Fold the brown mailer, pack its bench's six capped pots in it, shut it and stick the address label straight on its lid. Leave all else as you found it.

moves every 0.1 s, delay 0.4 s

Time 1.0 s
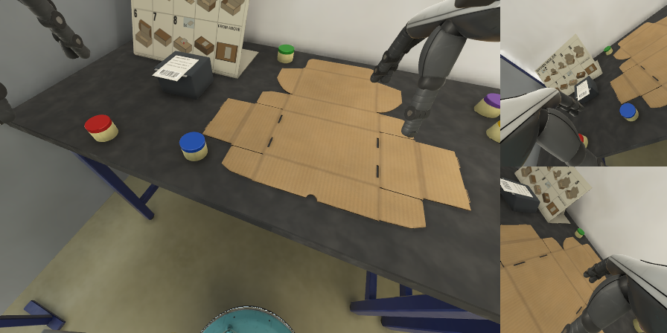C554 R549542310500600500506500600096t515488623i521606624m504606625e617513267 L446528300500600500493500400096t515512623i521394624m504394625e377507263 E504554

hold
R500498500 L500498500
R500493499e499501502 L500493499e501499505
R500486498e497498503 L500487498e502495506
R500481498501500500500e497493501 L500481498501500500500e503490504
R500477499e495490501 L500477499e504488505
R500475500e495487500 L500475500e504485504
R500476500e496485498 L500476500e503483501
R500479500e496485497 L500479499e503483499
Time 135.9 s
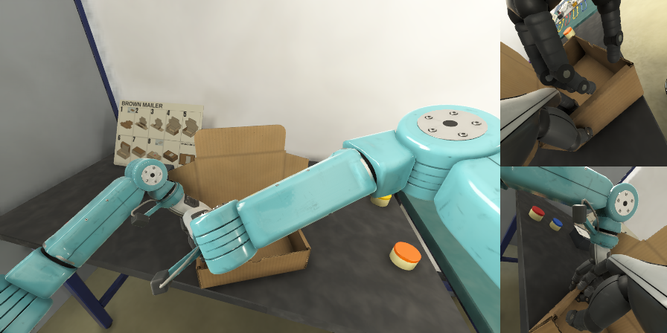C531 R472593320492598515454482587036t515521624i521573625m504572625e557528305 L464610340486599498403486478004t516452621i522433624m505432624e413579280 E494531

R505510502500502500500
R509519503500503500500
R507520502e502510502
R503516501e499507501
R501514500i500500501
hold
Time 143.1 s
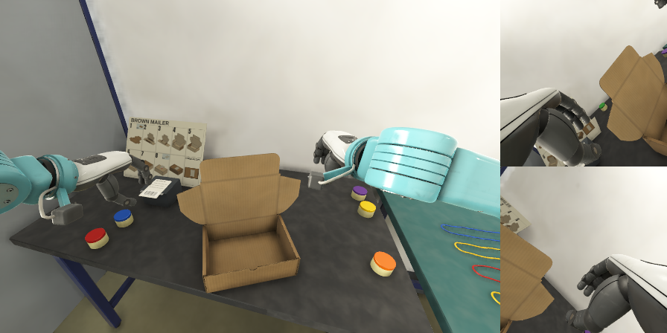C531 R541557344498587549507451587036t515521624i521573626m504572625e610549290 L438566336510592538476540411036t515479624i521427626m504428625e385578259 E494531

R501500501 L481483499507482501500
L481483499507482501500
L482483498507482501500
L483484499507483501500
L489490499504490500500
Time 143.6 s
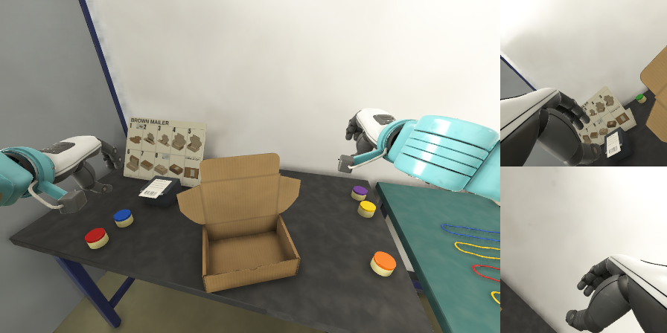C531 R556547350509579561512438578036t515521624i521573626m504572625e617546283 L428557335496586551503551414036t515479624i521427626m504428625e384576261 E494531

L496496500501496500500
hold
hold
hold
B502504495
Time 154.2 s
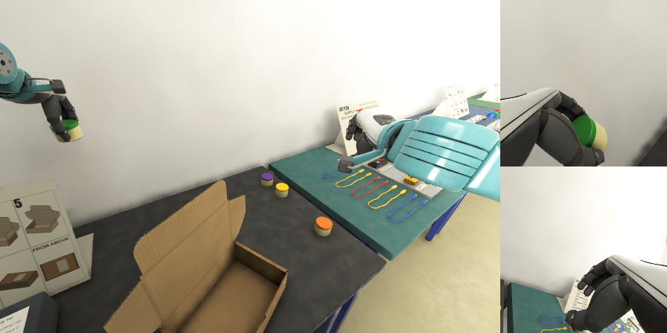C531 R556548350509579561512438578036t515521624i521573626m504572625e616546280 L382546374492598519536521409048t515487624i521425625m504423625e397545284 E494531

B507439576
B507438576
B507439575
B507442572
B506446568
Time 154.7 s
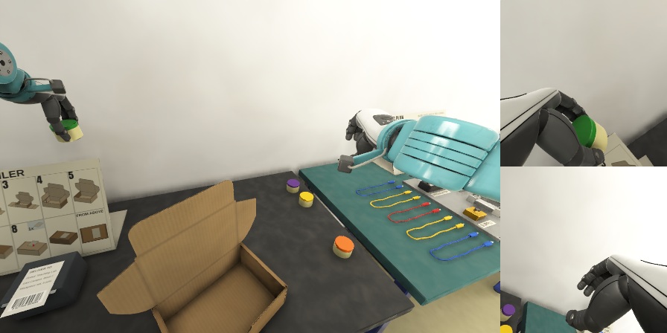C531 R556547350509579561512438578036t515521624i521573626m504572625e616546279 L382546374492598520536521409048t515487624i521425625m504423625e396545286 E494531

B505450561
B504456554
B503464545
B502472535
B502480525
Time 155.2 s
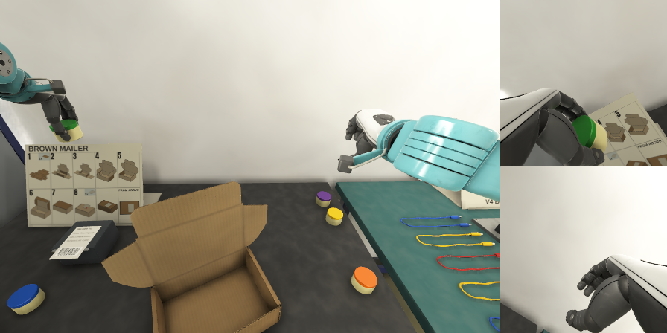C531 R556548350509579561512439578036t515521624i521573626m504572625e616546279 L382546374492598519536521409048t515487624i521425625m504423625e396545285 E494531

B501489514
hold
hold
B500500500 E501501
E511515
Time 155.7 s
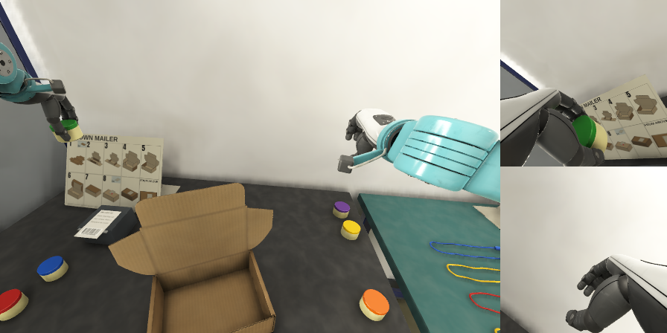C531 R556548350509579561512438578036t515521624i521573626m504572625e617546282 L382546374492598519536521409048t515487624i521425625m504423625e397545283 E494531

E526538
E539557
E539556
E526537
hold
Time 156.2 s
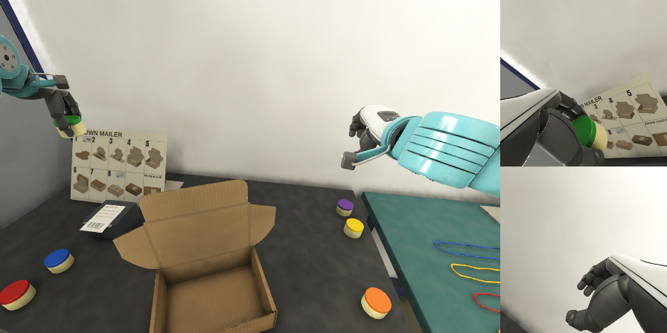C533 R559547349511579561513438578036t515521624i521573626m504572625e618546280 L385546377493598519534521408048t515487624i521425625m504423625e399544285 E495533

hold
hold
hold
hold
hold
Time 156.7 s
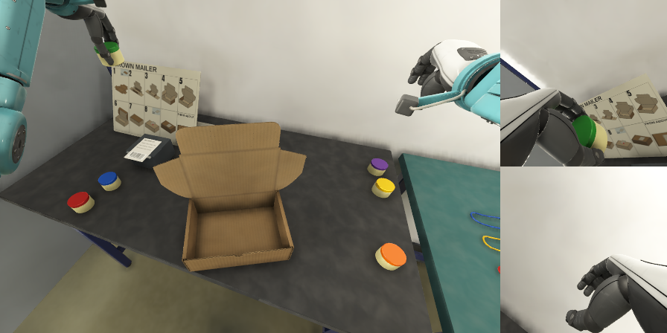C546 R577542341520579558525438575036t515521624i521573626m504572625e625541264 L409541395496598520519521404048t515487624i521425625m504423625e409539302 E504546

L517500485500508500500
L534500469500516500500
L540500462500519500500
L540499462500520500500
L540500463499520500500
L541500463499520500500
L541500462499520499500
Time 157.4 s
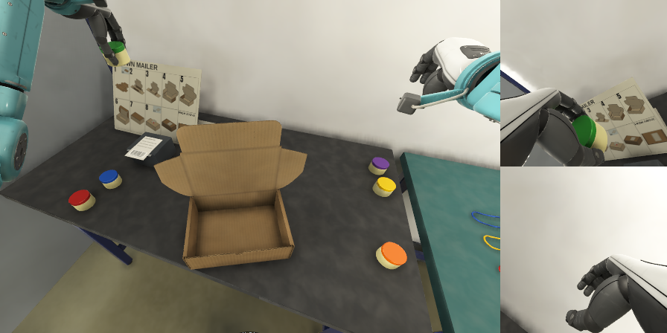C546 R577542341520579558525438575036t515521624i521573626m504572625e625541263 L417541389498598521508521403048t515486624i521425625m504423625e406544301 E504546

L541500462499520499500
L540500463499520500500
L541500463499520500500
L541500463499520500500e506504502
L541499463499520500500e501498501
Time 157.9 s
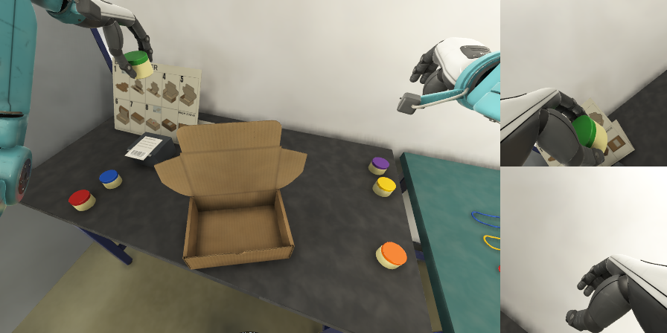C546 R577542341520579558525438575036t515521624i521573626m504572625e625541263 L439541369505598521473522406048t515486624i521425625m504423625e403553298 E504546

L541499463499520500500e503497503
L541500463499519499500
L542500463499520499500
L541501463499520500500e514499506
L539508465499519500500e510500504
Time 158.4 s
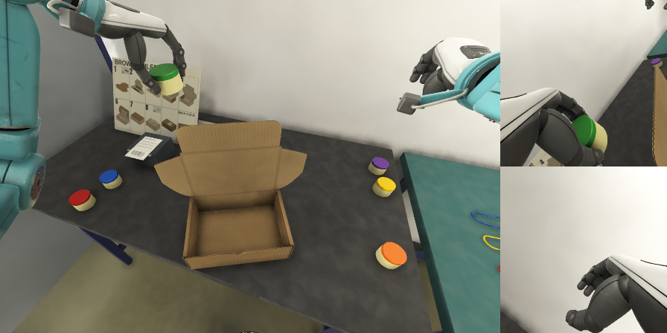C546 R577542341520579558525438575036t515521624i521573626m504572625e625541263 L459541352511598518445521420048t515486624i521425625m504423625e405556299 E504546

L535518469500517500500e508510501
L525535479500512499500
L513548489499506499500
L504554496
L501555499500501500500
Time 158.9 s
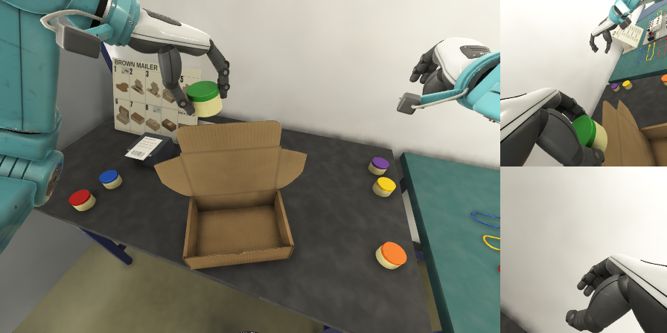C546 R577542341520579558525438575036t515521624i521573626m504572625e625541263 L483542330517598512418521446048t515486624i521425625m504423625e411556302 E504546

L500556500
L500556500
L500555500
L500555500
L500555500
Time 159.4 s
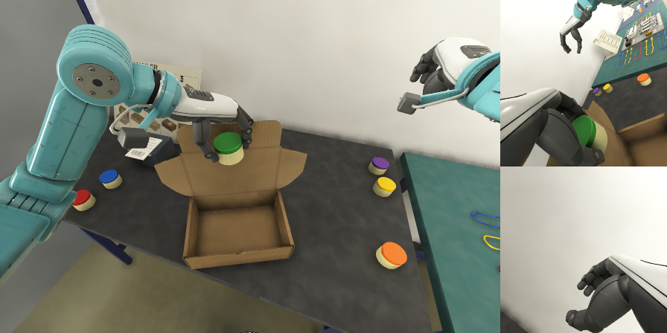C546 R577542341520579558525438575036t515521624i521573626m504572625e625541263 L490566324519598510413521456048t515486624i521425625m504423625e409573294 E504546

L500551500
L500532500
L500511500
L500501500
hold
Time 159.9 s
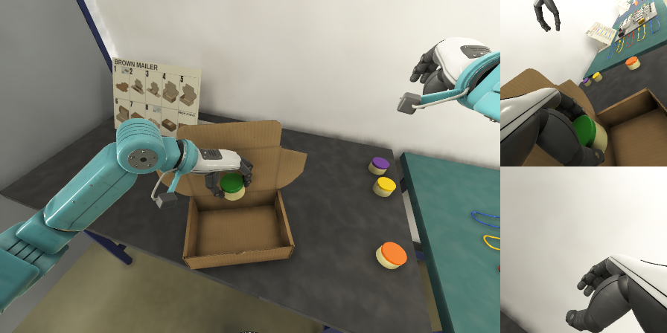C546 R577542341520579558525438575036t515521624i521573626m504572625e625541263 L490597324519598509412521457048t515486624i521425625m504423625e404587279 E504546

L500503500
L500521500
L501541499500501500500
L501549499
L501547500
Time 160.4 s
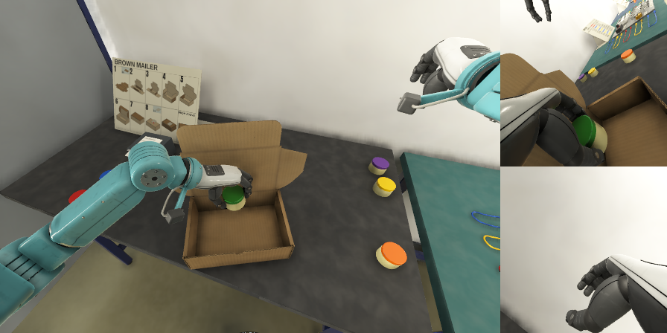C546 R577542341520579558525438575036t515521624i521573626m504572625e625541263 L490605324519598510412521457048t515486624i521425625m504423625e403590275 E504546

L500537500
L500525499
L500512500
L500503500
hold
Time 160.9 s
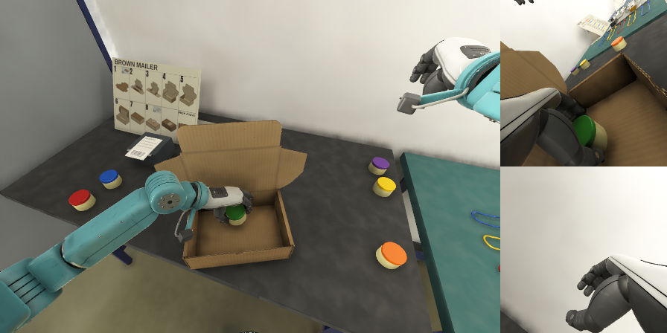C546 R577542341520579558525438575036t515521624i521573626m504572625e625541263 L490626324519598509412521457048t515486624i521425625m504423625e403595268 E504546

hold
R509518505496504503500t500497500i500502499m500503500 Lt500488499i499507499m501505499
R518535509492508505500t500491500i500508499m500509500 Lt500496500i500502500m500502500
R523543511490510506500t500486500i500513500m500514500 Lt500501500i500499500m500499500
R523542511490510507500t500483500i500516500m500516500 L500499500t500501500i500499500m500499500
R522542510490510507500t500483500i500516500m500516500 L499482500t500502500i500498500m500498500
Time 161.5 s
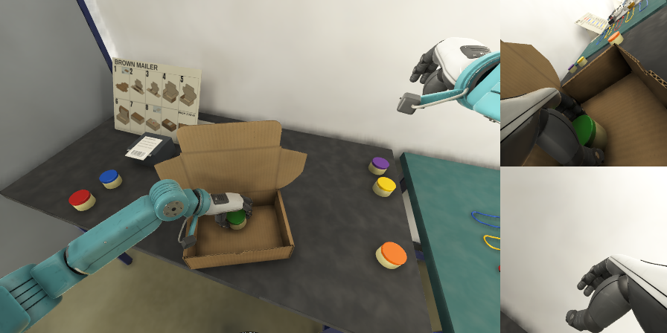C546 R577542341520579558525438575036t515521624i521573626m504572625e625541263 L491631324519598510412521458048t515486624i521424625m504423625e404597266 E504546

R522542510490510506500e499508500 L499463500t500502500i500498500m500498500
R522543510491509506500e499507500 L500454500t500505500i500493500m500494500
R522542510491509507500 L500454500t500510500i500488500m500490500
R523542510491510507500 L500453500t500507500m500491500
R522542510490510506500 L500453500
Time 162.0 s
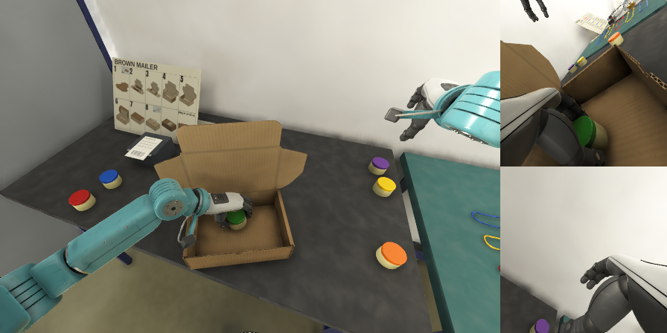C546 R588563345519590540544456578074t515502624i521592625m504591625e625547262 L490628323519598509412521457052t515489624i521422626m504421626e404596267 E504546

R522543510490510506500 L500450500
R522543511491510507500 L500447500
R523542511491509507500 L500445500
R522539509491509506500e490507510 L500445500e512477526
R513524505 L500446500e513474526
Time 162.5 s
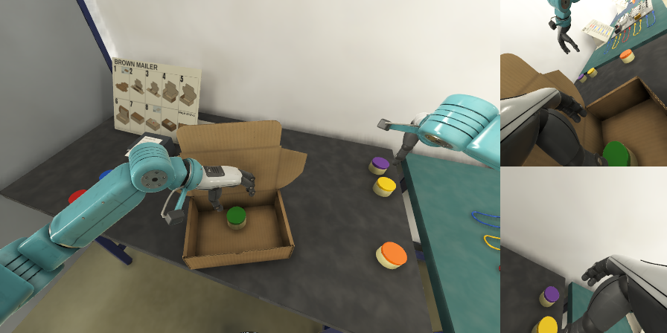C546 R600586350513597520562476574085t515496624i521597625m504597625e624552264 L490603324519598510412521457072t515497625i521410626m504410626e403589276 E504546

R504508502499502501500 L500446500
L500445500
L499446500500499500500
L492450503501495499500
L485455507503490498500
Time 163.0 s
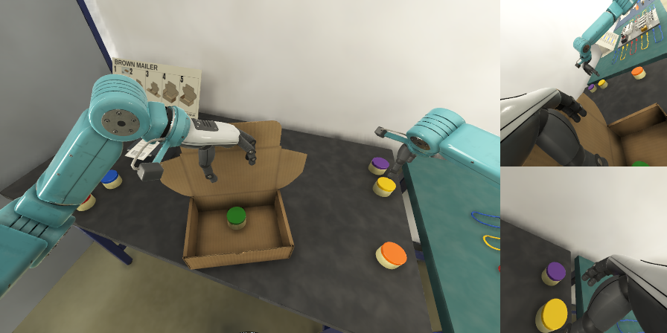C546 R610607355504600504575495566085t515496624i521597625m504597625e619557268 L490574324519598510412521457073t515497624i521410626m504410626e408577290 E504546

L479468509505486497500
L476482511506483497500
L475493512506482497500
L475497512506482497500
L475500512506483497500
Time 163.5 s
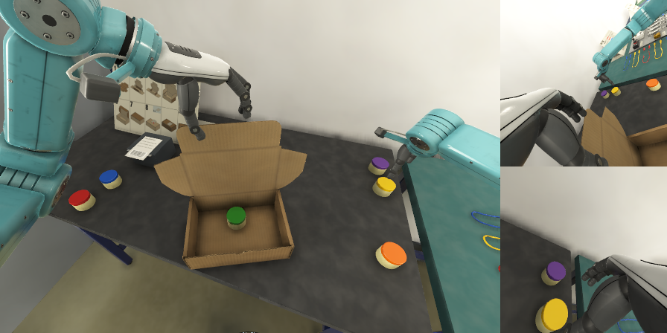C546 R611607355504600504575495566085t515496624i521597625m504597625e619557268 L487546325519597513416523451073t515497624i521410626m504410626e411560300 E504546

L475501512506483498500
L475501512506482498500
L476501512506482497500
L476502512506482497500
L475502512506482497500
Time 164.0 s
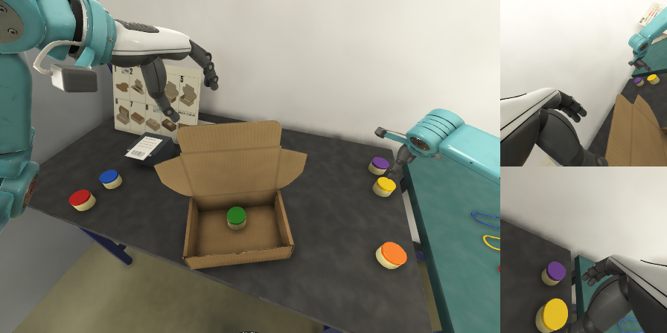C546 R611607355504600504575495566085t515496624i521597625m504597625e619557268 L474541332518594530437534430073t515497624i521410626m504410626e402558296 E504546

L475502512506482497500
L476501512506482497500
L476501512506483498500
L476501513506483498500
L476502513506482497500
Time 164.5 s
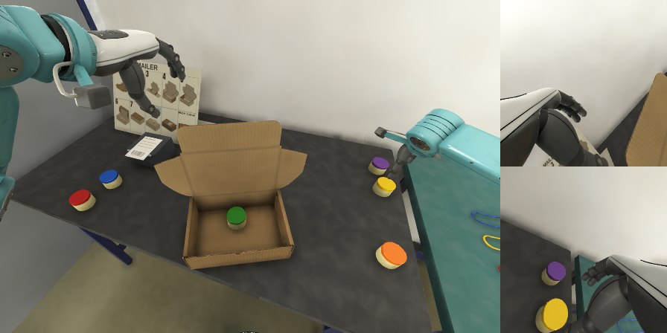C546 R611607355504600504575495566085t515496624i521597625m504597625e619557268 L460542339511589545465545418073t515497624i521410626m504410626e394561290 E504546

L476502513506482497500
L476501512506482497500
L478501511505483498500
L486501507503489499500
hold
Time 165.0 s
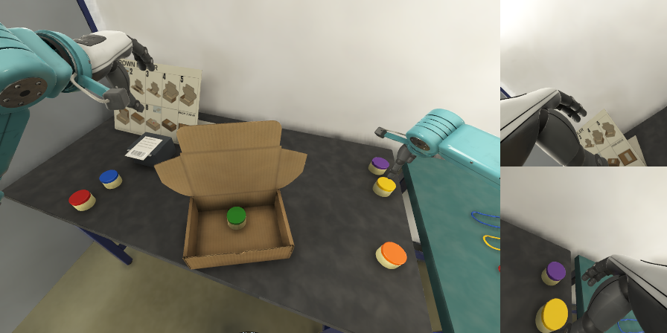C546 R611607355504600504575495566085t515496624i521597625m504597625e619557268 L446542346499583556495556417073t515497624i521410626m504410626e391563286 E504546

hold
hold
R501520500t500506500i500494500m500495500
R501539499
R501548499t500505500i500495500m500495500
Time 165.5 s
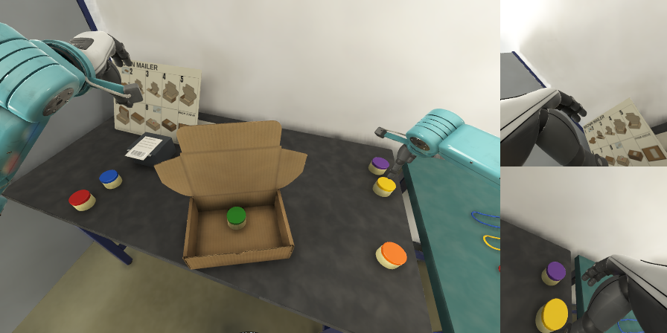C546 R611607355504600504575495566085t515496624i521597625m504597625e619557268 L437542351488579560515561423073t515497624i521410626m504410626e391565286 E504546

R501545500t500505500i500494500m500495500
R500537500t500505500i500494500m500495500
R500525500t500505500i500495500m500495500
R500513499t500505500i500495500m500495500
Rt500505500i500495500m500495500
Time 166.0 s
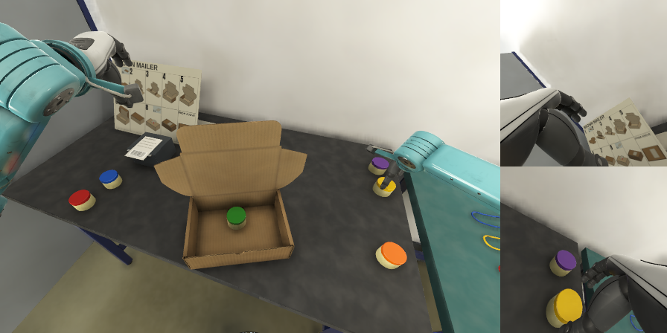C546 R611623354504600503575495566073t515502624i521590625m504591625e617563268 L437542351488579560515561423073t515497624i521410626m504410626e391564286 E504546

R500500500t500504500i500495500m500495500
Rt500504500i500495500m500495500
Rt500504500i500495500m500495500
Rt500504500i500495500m500495500
R500500500t500499500i500501500m500495500
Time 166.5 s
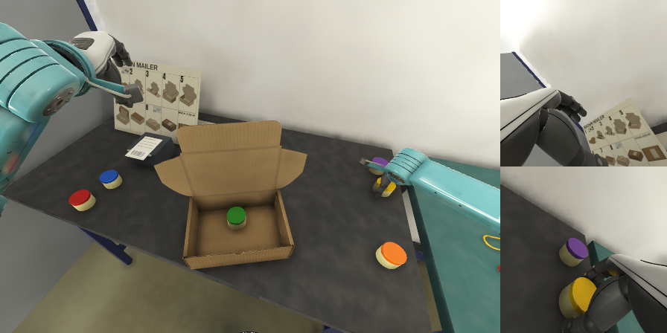C546 R611632354504600504575495566057t515510624i521582625m504583625e615568268 L437542351488579560515561423073t515497624i521410626m504410626e391564286 E504546

Ri500501500m500495500
Rt500504500i500497500m499500500
Rt501512499i500493499m500499499
Rt501518498i499489499m500497499
Rt501517498m500495499
Rt501517498i499488498m500494499
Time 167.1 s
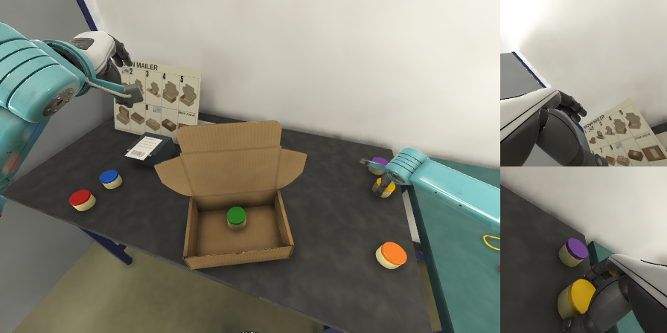C546 R611632354504600504575495566051t515511624i521579625m504576625e615568268 L437542351488579560515561423073t515497624i521410626m504410626e391564286 E504546

Ri500488498
R500496500 L498502501t500503500i500496500m500496500
R500478500t500517498e506488500 L486515504496498498500t500506500i500493500m500493500
R500458500e510480499 L472530507492496497500
R500448500e510479499 L466536507491496497500
R498447500500499499500e508480499 L465537507491496497500
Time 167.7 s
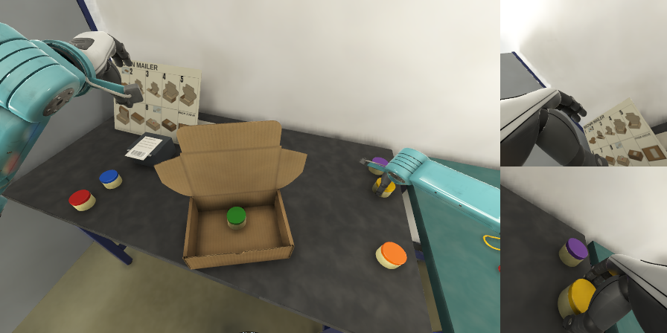C546 R611632354504600504575495566048t515513624i521577625m504576625e615568268 L437542351488579560515561423073t515497624i521410626m504410626e391564286 E504546

R491451498502496498500e508482498 L466537508490496497500
R482454497503492498500 L466537508490496497500
R478455496504490497500 L466537508491496497500
R477455496505490497500 L466537508491495496500
R477456496505490497500 L466537508490495496500
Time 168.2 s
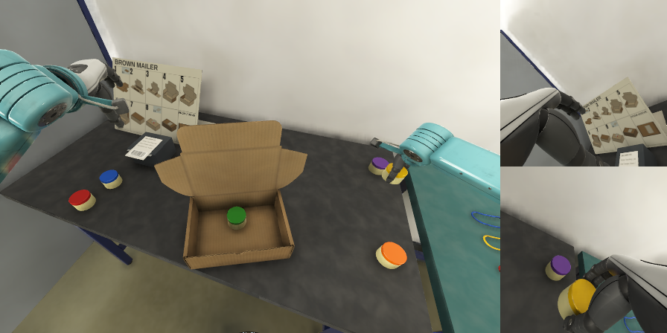C546 R611612354504600504575494566048t515513624i521577625m504576625e619559268 L424557354489586549522550416086t515503624i521403626m504403626e383568275 E504546

R477456496504490497500 L466537508490496497500
R477455496504490496500 L466537508491496497500
R477455495505491496500e500483504 L465537508491496497500
R478455496505491497500 L465537508491496497500
R478456496505490497500 L466537508490496497500
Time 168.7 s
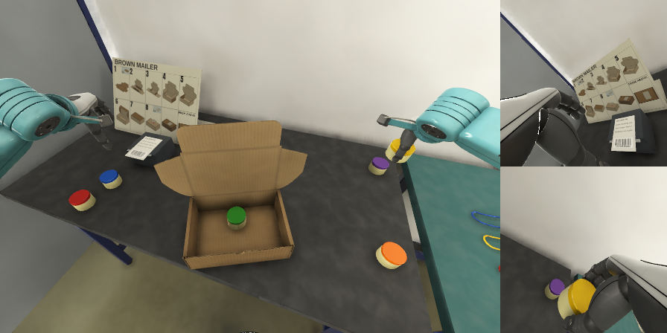C546 R600587353508599514562484577048t515513624i521577625m504576625e622552266 L406577357492595531532532411086t515503624i521403626m504403626e378568265 E504546

R477456496505490497500 L467537508490495497500
R477456496504490497500 L469535508492496497500
R477455496504490497500 L480522505495498499500
R479458496505491497500
R488474497503494498500
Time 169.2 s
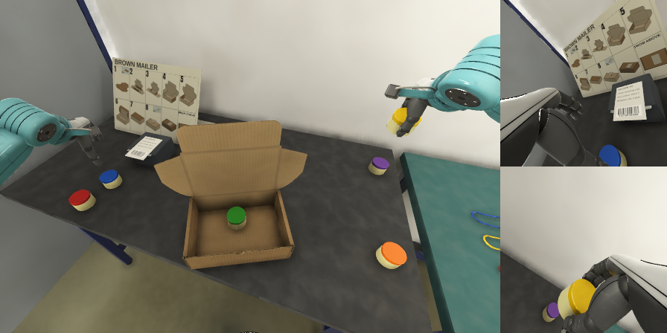C546 R588563351512596525546473584048t515513624i521577625m504576625e622544268 L387598361496599513540514409086t515503624i521403626m504403626e378570264 E504546

R496491499
L500500500
hold
hold
hold
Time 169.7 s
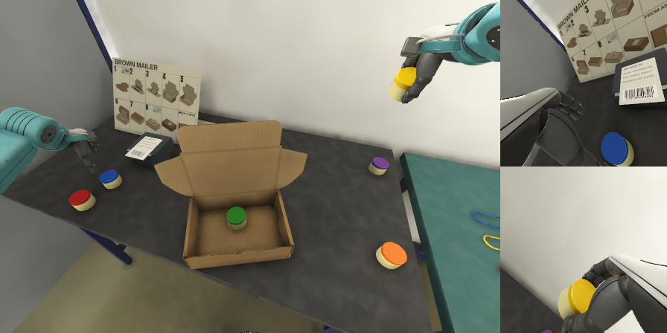C546 R577542349512593534530464588048t515513624i521577625m504576625e619537273 L378607363498600504543505410086t515503624i521403626m504403626e380571267 E504546

hold
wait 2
L502519499t500495500i500504500m500504500
L503539499
Rt502517498i499489498 L503548499t500496500i500504500m500504500
L502546499t500496500i500504500m500504500
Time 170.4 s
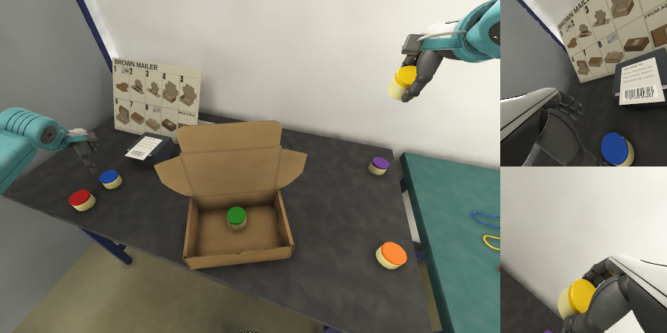C546 R577542349512593534530464588048t515513624i521577625m504576625e619537273 L378607363498600505544505410086t515503624i521403626m504403626e380571267 E504546

L501537499500499500500t500496500m500505500
L500526499t500496500i500504500m500505500
L500513500t500496500i500504500m500505500
Lt500496500m500505500
Lt500496500i500504500m500505500
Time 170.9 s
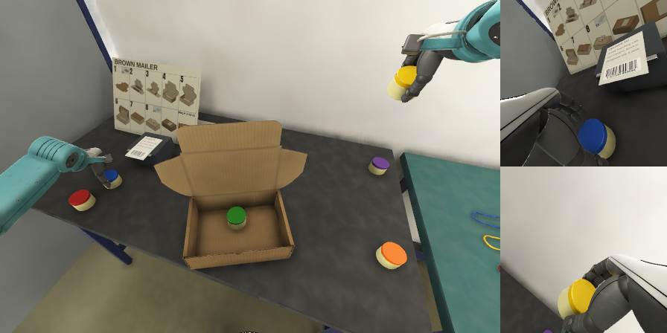C546 R577542349512593534530464588048t515513624i521577625m504576625e619537273 L380628362498600504544505410073t515497625i521409626m504409626e383578265 E504546

Lt500496500i500504500m500505500
Lt500496500i500504500m500505500
Lt500496500i500504500m500506500
Lt500496500i500505500m500506500
Lt500496500m500506500
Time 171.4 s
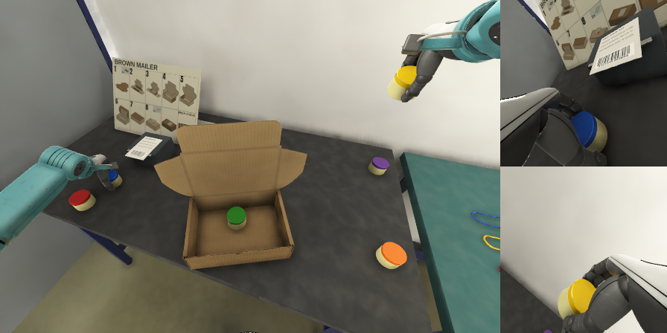C546 R577542349512593534530464588048t515513624i521577625m504576625e619537273 L380632362498600505544505410061t515491625i521415626m504416626e385581265 E504546

Lt500501500i500505500m500500499
Li500505500
Lt500499500i500501500m500502500
Lt500491499i500503499m500504499
Rt500517497 Lt501485498i500507498m500506499
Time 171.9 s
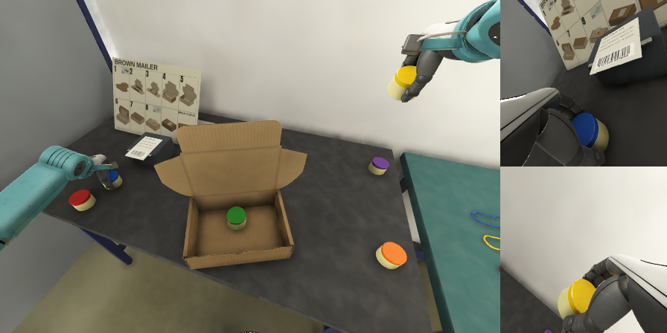C546 R577542349512593534530464588048t515513624i521577625m504576625e619537273 L380632362498600505544505410051t516488625i521421626m504423626e385581265 E504546

Lt501482498i500510499m500506499
R498500498500499500500e502498498 L500496500i499509499
R485500492499492500500e500496499 L500478500i499510499m500508499
R470499486497485499500e499496501 L500458500
R463499482496481498500 L499447500t500483498
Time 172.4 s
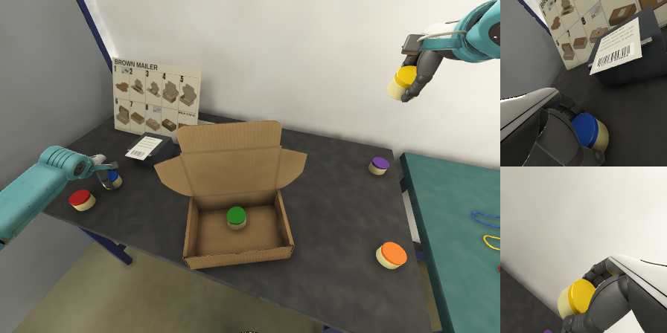C546 R577542349512593534530464588048t515513624i521577625m504576625e619537273 L380632362498600504544505410049t516487624i521423625m504424625e385581265 E504546

R462500482496481498500 L500447500
R462500482496481499500 L500446500e490478504
R462500482495481499500 L501445500
R462499482495481498500 L503445499500501500500
R462499483496481498500 L508446499501502500500
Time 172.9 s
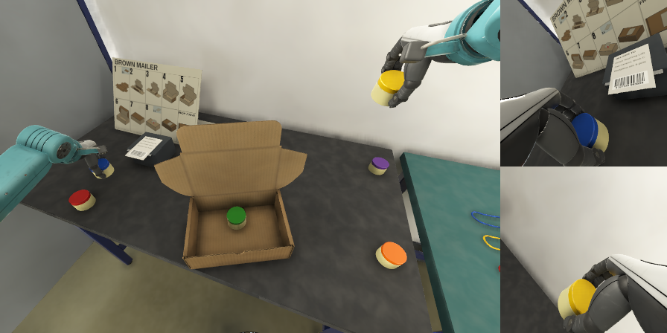C546 R565542343507595532509468594048t514513624i521577625m504576625e618536273 L380615362498600505544505410048t516487624i521424626m504424626e382576265 E504546

R463500483496481499500 L518449499503503501500
R463500482496481499500 L529454498504504501500
R463499482496481499500 L538460497505505502500
R462499483495481498500 L543465496506505502500
R462500483495481498500e480494515 L545468496507505502500
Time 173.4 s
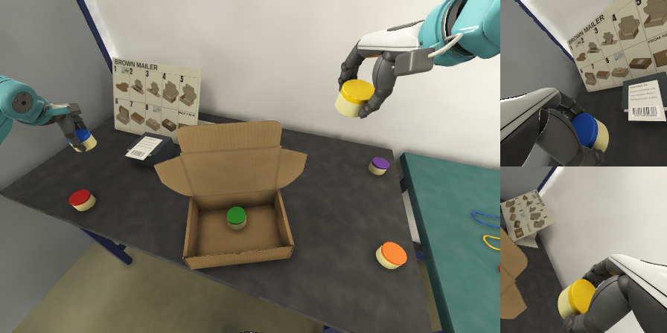C546 R544542333500597525475475594048t514513624i521577625m504576625e614535278 L382586362498600506543507410048t515487624i521424626m504424626e379565269 E504546

R462500483496481499500e480495514 L546469496507506502500
R462499483496481499500e479496514 L546469496506506502500
R462500482496481499500 L546468496506506502500
R462500482496481499500 L546469496506506502500
R462501483496481498500 L546469496507506502500
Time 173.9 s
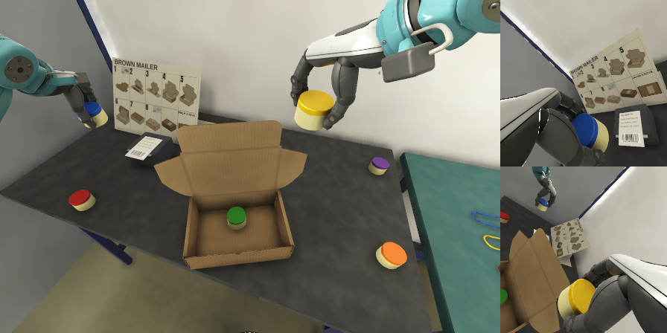C546 R523542323496599517443484580048t514513624i521577625m504576625e605533286 L403565360495598518534519408048t515487624i521424626m504424626e382562276 E504546

R462506483496481498500 L546469497507506502500
R463514484496482499500 L543471496506506502500
R473530488497487500500 L526482497504504501500
R483545492498492500500 L509493499
R492554496499496500500
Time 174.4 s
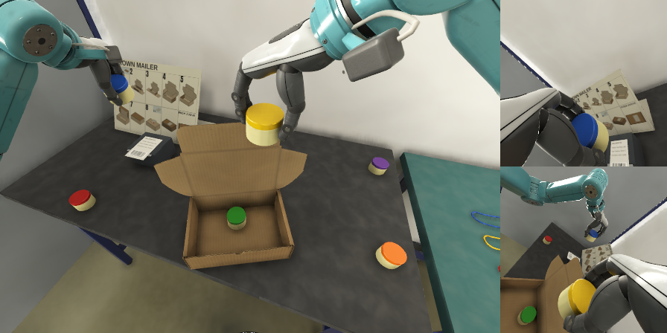C546 R503542313495600507418492556048t514513624i521577625m504576625e591531294 L428548359493595531523531408048t515487624i521424626m504424626e392559288 E504546

R498555499
R501556500
R501556500
R500556500
R500556500e506529489
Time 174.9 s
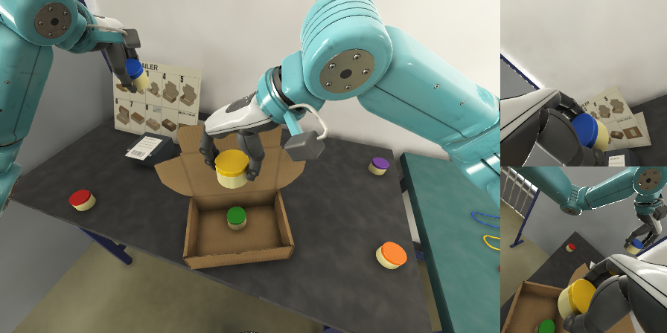C546 R492560308495600502409495541048t514513624i521577625m504576625e583543297 L438542358493593536518536409048t515487624i521424626m504424626e398556294 E504546

R500556500
R501552500
R501532499
R500511499 L500500500
hold
